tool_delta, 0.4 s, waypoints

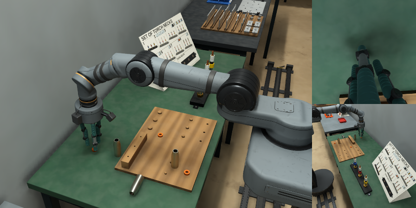R -247 852 934, -2 100 1, -38 -2 92, 35. Base. Camera 892, 0 58 82, 100 0 0

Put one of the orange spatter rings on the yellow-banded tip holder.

R500501525500501501499 B500500500
